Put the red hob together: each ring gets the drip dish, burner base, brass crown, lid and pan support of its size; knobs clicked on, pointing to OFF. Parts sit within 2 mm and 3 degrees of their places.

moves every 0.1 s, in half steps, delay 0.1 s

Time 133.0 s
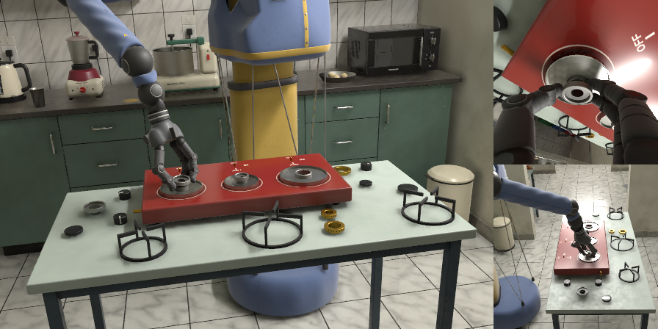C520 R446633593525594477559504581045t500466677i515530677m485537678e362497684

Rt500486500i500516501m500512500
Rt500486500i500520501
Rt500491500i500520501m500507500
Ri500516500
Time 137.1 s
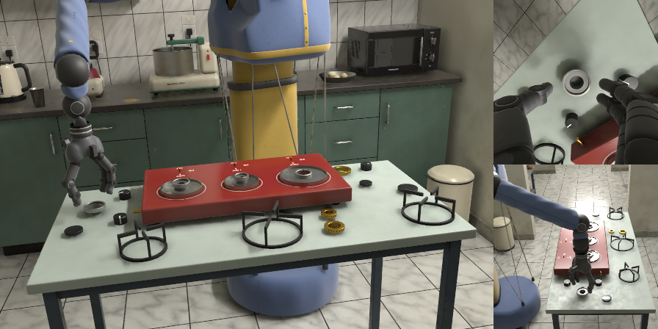C520 R381641591500600500558500581081t500447677i515551678m485551678e362497684

R501504503
hold
hold
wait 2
R503502504
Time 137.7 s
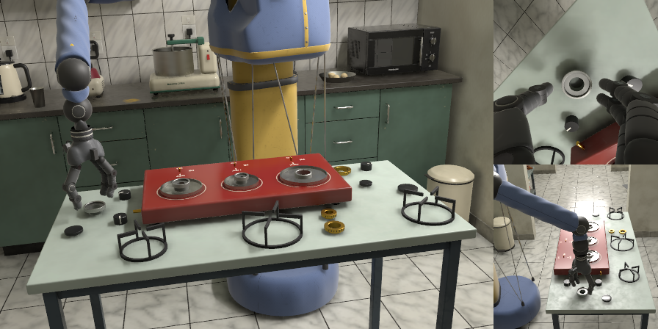C520 R381642591500600500558500581081t500447677i515551678m485551678e362498683

R503508504
R501512503
R501514503
R501516503
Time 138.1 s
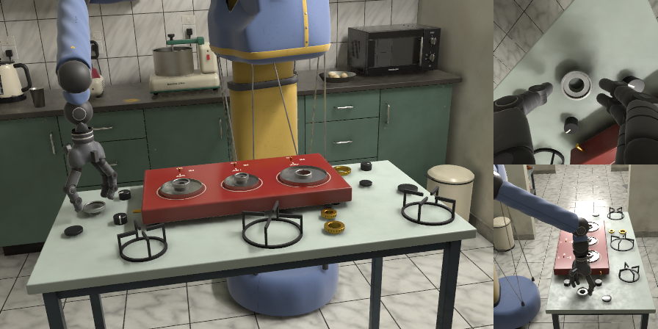C520 R381644591500600500558500581081t500447677i515551678m485551678e363498682

R501516503
R503512504
R503510504
hold
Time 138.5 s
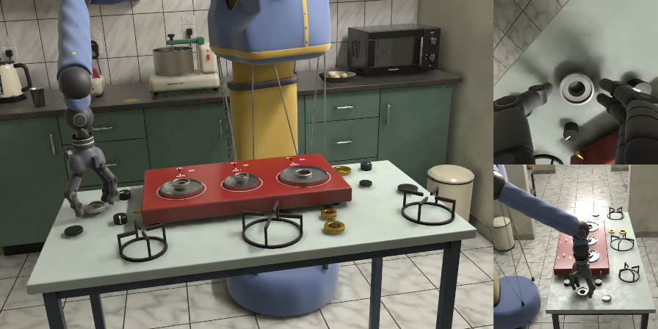C520 R381648591500600500558500581081t500447677i515551678m485551678e364499681

hold
hold
hold
Rt500504500i500496500m500496500
Rt500512500i500488500m500488500
